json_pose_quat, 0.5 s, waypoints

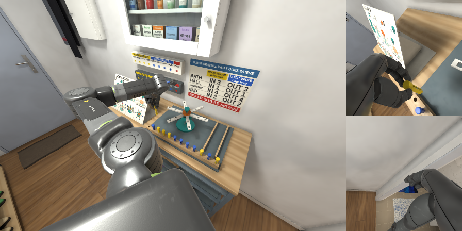R 538 -176 610, 0 0 -100, 100 0 0, 96, tips 15 -12 123, 21 106 124, 4 106 125, -13 107 122, -28 104 102. L 178 673 201, 0 0 -100, 22 -98 0, 10, tips 15 -35 124, 24 -62 125, 6 -58 125, -10 -41 58, -21 -40 53. Base. Head 65 40. Camera 25 78 638, 32 69 -65, 90 -43 0
{"right": {"position": [0.538, -0.176, 0.610], "rotation": [0.002, -0.706, -0.708, 0.001], "gripper": 0.096, "thumb": [0.015, -0.012, 0.123], "index": [0.021, 0.106, 0.124], "middle": [0.004, 0.106, 0.125], "ring": [-0.013, 0.107, 0.122], "little": [-0.028, 0.104, 0.102]}, "left": {"position": [0.178, 0.673, 0.201], "rotation": [0.002, 0.994, 0.108, 0.001], "gripper": 0.010, "thumb": [0.015, -0.035, 0.124], "index": [0.024, -0.062, 0.125], "middle": [0.006, -0.058, 0.125], "ring": [-0.010, -0.041, 0.058], "little": [-0.021, -0.040, 0.053]}, "base": [0.000, 0.000, 0.000], "head": [1.131, 0.706]}

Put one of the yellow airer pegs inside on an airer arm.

{"right": {"position": [0.540, -0.175, 0.609], "rotation": [-0.001, -0.707, -0.707, 0.002]}, "left": {"position": [0.346, 0.676, 0.220], "rotation": [0.002, 0.986, -0.168, 0.000], "gripper": 0.000, "thumb": [0.016, -0.048, 0.120], "index": [0.022, -0.055, 0.123], "middle": [0.006, -0.053, 0.123], "ring": [-0.010, -0.041, 0.057]}, "base": [0.000, -0.001, -0.001], "head": [1.124, 0.706]}
